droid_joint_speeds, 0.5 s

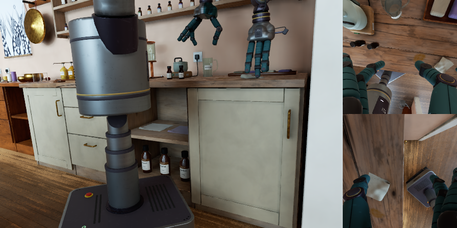R joints -31 64 -41 91 31 35 119, 760 -106 953, 7 2 -100, -71 -70 -7, 202, tips 0 -119 232, 37 165 206, 0 117 235, -37 164 207. L joints -48 59 -81 109 43 56 97, 615 308 1143, -3 7 -100, 79 -61 -7, 103, tips 0 67 232, 37 -160 210, 0 -65 234, -37 -164 207. Torso joints 241. Camera -14 -1203 992, 24 95 -20, 97 -25 -5

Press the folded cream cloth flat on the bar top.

[0.03, 0.03, 0.02, -0.01, 0.02, -0.04, -0.01, 0.00, 0.000, 0.000, 0.000, 0.000, 0.000, 0.000, 0.000, 0.000, 0.000, 0.000, 0.000, 0.000, 0.19, 0.00, 0.47, -0.36, -0.27, -0.08, 0.21, 0.48, 0.000, 0.000, 0.000, 0.000, 0.000, 0.000, 0.000, 0.000, 0.000, 0.000, 0.000, 0.000, 0.001]
